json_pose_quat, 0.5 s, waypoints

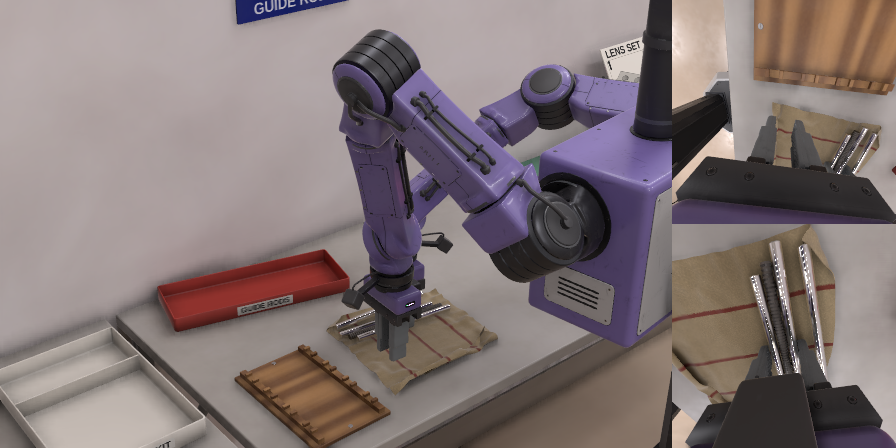R 470 61 816, -1 0 -100, 97 -25 -1, 39. L 349 212 880, 0 -1 -100, 98 -20 0, 24. Base. Camera -566 1211 1815, 64 -61 -46, -70 -71 -2
{"right": {"position": [0.470, 0.061, 0.816], "rotation": [0.003, -0.790, -0.613, 0.004], "gripper": 0.039}, "left": {"position": [0.349, 0.212, 0.880], "rotation": [0.003, 0.773, 0.634, 0.000], "gripper": 0.024}, "base": [0.000, 0.000, 0.000]}

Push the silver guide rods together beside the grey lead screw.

{"right": {"position": [0.471, 0.066, 0.816], "gripper": 0.033}}
